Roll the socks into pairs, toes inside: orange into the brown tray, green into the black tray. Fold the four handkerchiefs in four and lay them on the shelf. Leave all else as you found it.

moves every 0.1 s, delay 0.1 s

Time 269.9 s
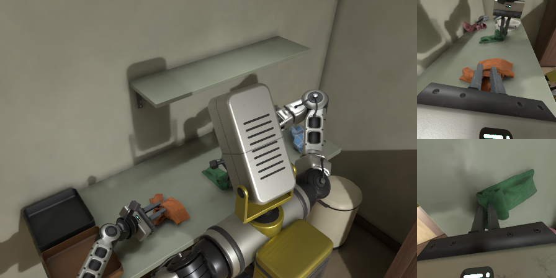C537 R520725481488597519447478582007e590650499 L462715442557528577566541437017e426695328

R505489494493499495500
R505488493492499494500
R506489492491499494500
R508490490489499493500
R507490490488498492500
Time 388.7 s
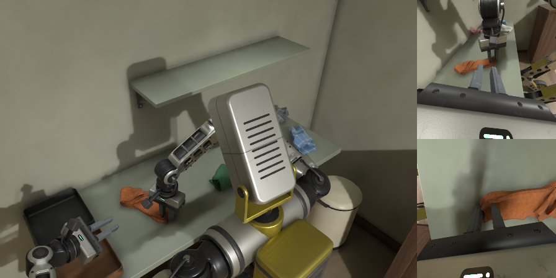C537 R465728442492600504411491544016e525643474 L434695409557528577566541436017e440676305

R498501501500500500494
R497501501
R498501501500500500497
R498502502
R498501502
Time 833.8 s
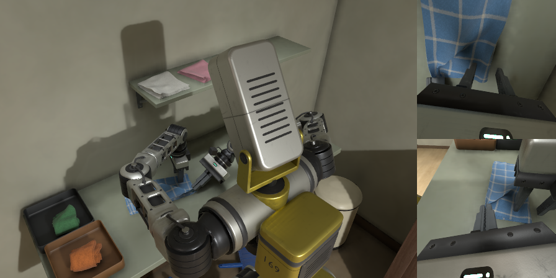C537 R487725472428550451434476572002e594672501 L471728492497600508461491592044e451663420

R503500499
R503501499
R503501498
R503501498 L500503500
R503501498
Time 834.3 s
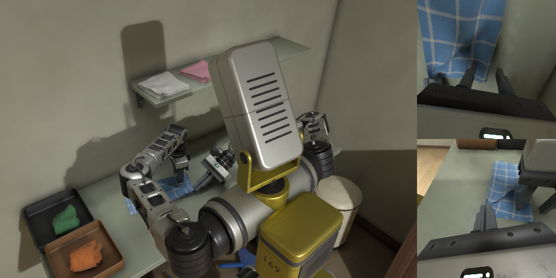C537 R488725471428550451435476572002e595672500 L471728492497600508461491592044e451663420

R502500498
R502500498
R503501498
R503501498 L500502500
R503500498
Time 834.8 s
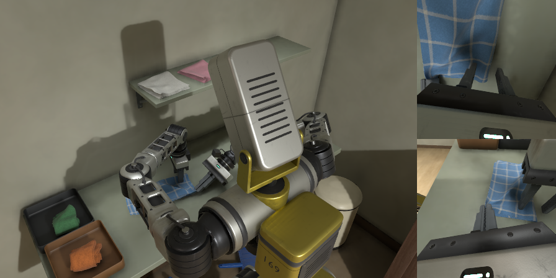C537 R490725471428550452435476572002e596672500 L471728492497600508461492592044e451663420

R503500498
R503501497
R502501497
R500500500500500500500
hold
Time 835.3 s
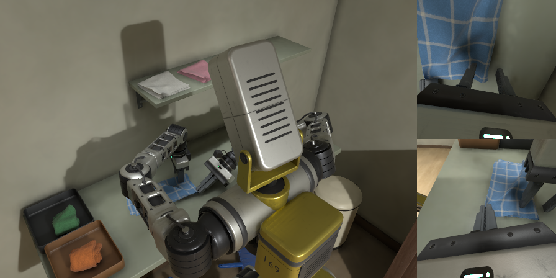C537 R490725470428550452435475572002e597671500 L471728492497600507461492592044e451663420

hold
R500500499
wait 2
R500500499500499500510
R501500498500498500508
R502500497499499500518
R502499497 L499503501
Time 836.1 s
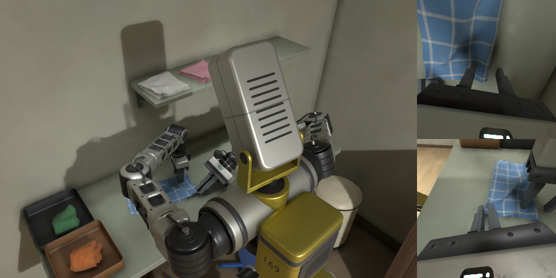C537 R491725469428550451434476572014e597672500 L471728492497600508461492592044e451663420

R503499496
hold
R501499500
R504496504499500499500
R508492508497501499505
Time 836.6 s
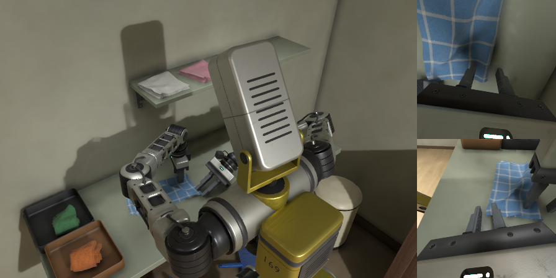C537 R493724469428550451435477572022e599671499 L471728492497600507461492592044e452663420

R513489514495503498500
R515489520493505497506
R511491526492506497500
R505494529491507497506
R499496530492507496500
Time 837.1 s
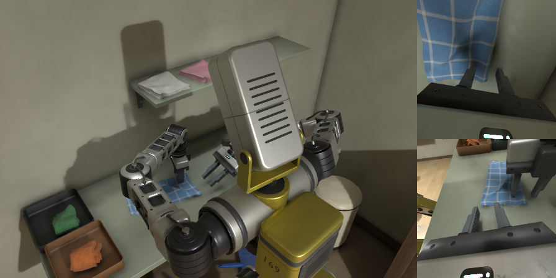C537 R498719481426547452441490580040e606668497 L471728492497600507461492592044e452663420

R495497529493507496500
R494498523494505497500
R495500517496504498500 L499502501
R497500510
R498500503500501500503
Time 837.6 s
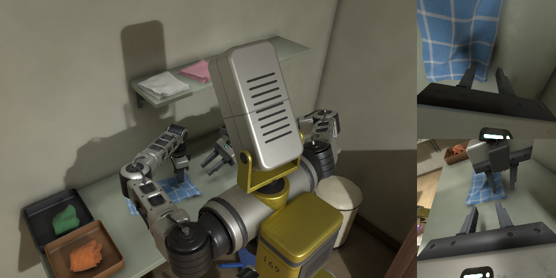C537 R496718492424547454448500586041e603669499 L471728492497600507461492592044e452663420

hold
hold
L499503501
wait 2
L499502500
hold
L499501500500500501492
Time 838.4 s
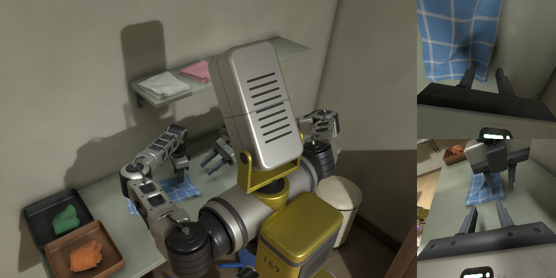C537 R496718492424547454449500586043e603669499 L471728492497600508461492592044e451663420

L500501499
L501500498501500500491
L501500497
L501500497500500500491
L501500496
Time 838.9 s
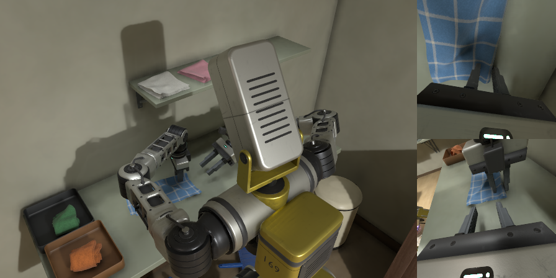C537 R496718492424547454449500586043e603669499 L472728491497600508461492592017e450663419

L501500496500500500491
L501501496
L502501496500500500495
L502501496
L502502497
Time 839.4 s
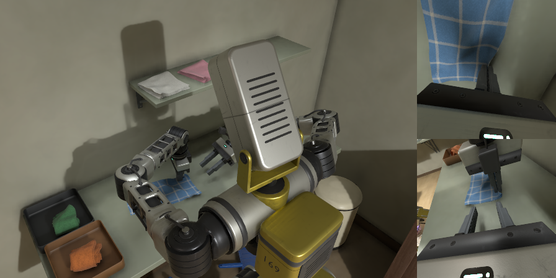C537 R496718492424547454449500586043e603669499 L472728489497600508461491592002e448663418

L501502498
hold
hold
L500502499
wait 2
L501497497501499499500
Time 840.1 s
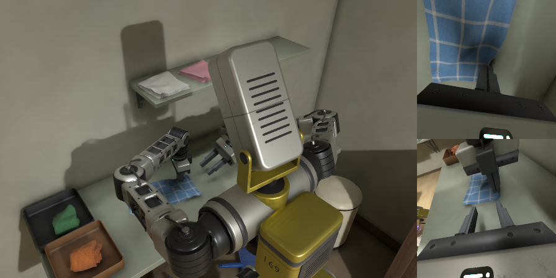C537 R496718492424547454449500586043e603669499 L473728488497600508461491592002e448663417

L502492495502497497500
L502486494504496496500
L504482492505495495500
L505482490506495494500
L506483489507495493500
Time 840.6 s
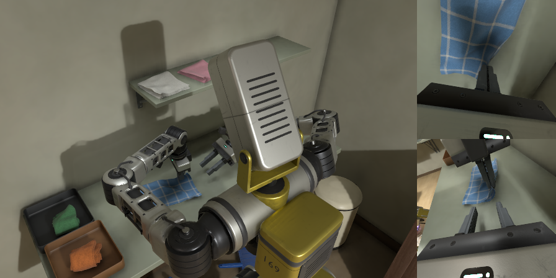C537 R496718492424546454449500586043e603669499 L475720483504598518452486587002e440662411

L506484488507496493500
L507486487506496494500
L506490489505497495500
L505493492504498496500
L503496495
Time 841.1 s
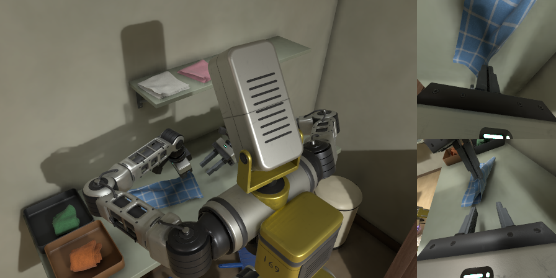C537 R496718492424547454449500586043e603669499 L478714478512595528446482582002e432662402

hold
hold
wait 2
R500500499
R500500496498500499500
R500500491497500498500
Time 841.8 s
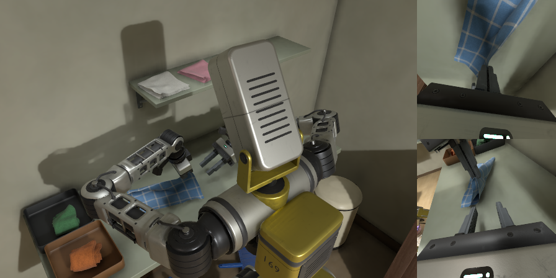C537 R496718490425547453449503586043e603669499 L478714478512595529446482582002e432662401

R498500486495501498500
R496501483494502497500
R493501482494501497500
R489501484494501498500e491499504
R487504486495501498500
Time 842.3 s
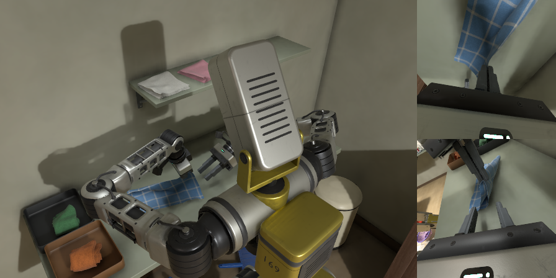C537 R493718482426545451451513586043e601669499 L478714478512595529446482582002e432662401

R486506488496501498500
R486507489496501498500
R487508490497501499500
R490507492498501500500
R493505494
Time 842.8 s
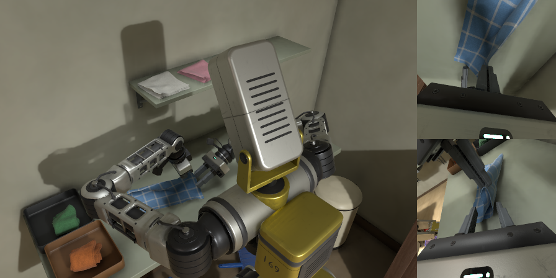C537 R486722476426544449453520586043e594672501 L478714478512595529446482582002e432662401

R496502497
R499501499
hold
hold
R500500500500500500481
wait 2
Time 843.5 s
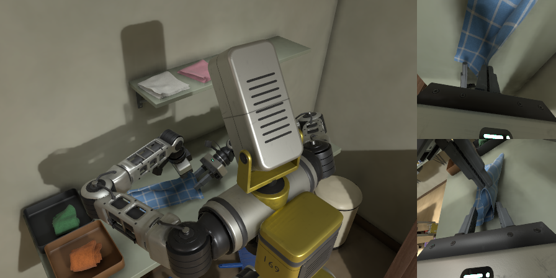C537 R485723475426544449453520586024e593673501 L478714478512595529446482582002e432662401

hold
R500500500500500500490
R500500500500500500490
R500500500500500500495
hold
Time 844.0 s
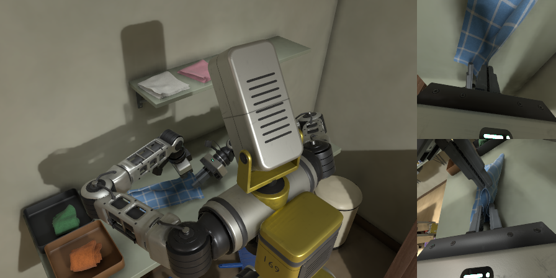C537 R485723475426544449453520586007e593673501 L478714478512595529446482582002e432662401

hold
hold
R500500500500500500495
hold
hold
